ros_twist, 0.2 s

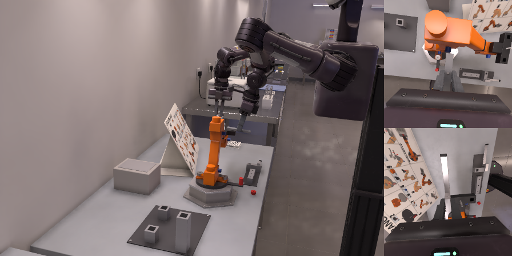R 576 -156 1089, -1 11 -99, -100 -9 0, 13. L 416 64 1103, 25 3 -97, 12 -99 0, 17. Base. Camera 98 1473 1525, 34 -90 -29, -93 -36 4

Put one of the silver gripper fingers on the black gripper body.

right_twist: {linear: {x: -0.005, y: 0.063, z: -0.052}, angular: {x: 0.00, y: 0.00, z: 0.00}}
right_gripper: {position: 0.000}
left_twist: {linear: {x: 0.016, y: -0.129, z: 0.027}, angular: {x: 0.02, y: -0.03, z: -0.09}}
left_gripper: {position: 0.000}
cmd_vel: {linear: {x: 0.000, y: 0.000}, angular: {z: 0.00}}
